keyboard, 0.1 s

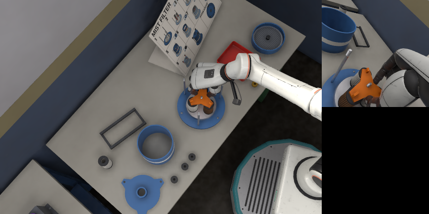R 47 1333 496, -4 100 0, -99 -4 16, 18, tips 21 38 176, 21 93 178, 10 62 93, -14 59 82, -30 58 74. Camera 2308, -9 95 31, 100 9 0

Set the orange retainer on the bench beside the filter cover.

> x15
